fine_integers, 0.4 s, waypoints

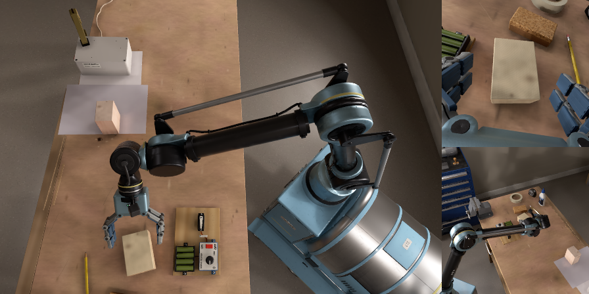R 583 709 63, -59 50 -64, 65 76 0, 120. Camera 409 657 938, 22 -35 -91, -71 -70 9
58258,70895,6309,-7925,-21481,-3710,11985

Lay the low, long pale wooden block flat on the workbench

56016,72583,3712,-7899,-21475,-3697,7983
